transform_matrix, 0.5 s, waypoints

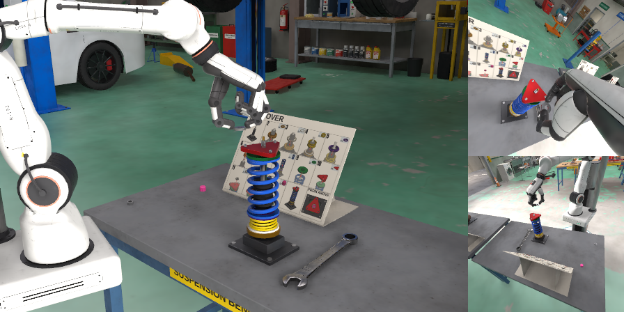R 491 -145 1061, -1 -1 -100, 94 -34 0, 11, tips 24 43 155, 25 87 156, 9 63 92, -14 61 82, -31 59 74. Camera -115 -1214 1391, 46 83 -31, 87 -49 -2
matrix: 0.342 0.940 -0.008 0.491 0.940 -0.342 -0.008 -0.145 -0.011 -0.005 -1.000 1.061; gripper: 0.011; thumb: 0.024 0.043 0.155; index: 0.025 0.087 0.156; middle: 0.009 0.063 0.092; ring: -0.014 0.061 0.082; little: -0.031 0.059 0.074

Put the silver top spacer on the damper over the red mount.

matrix: 0.091 0.996 0.000 0.563 0.996 -0.091 -0.002 -0.135 -0.002 0.000 -1.000 1.051; gripper: 0.000; thumb: 0.024 0.047 0.153; index: 0.025 0.084 0.155; ring: -0.014 0.061 0.081; little: -0.030 0.059 0.074
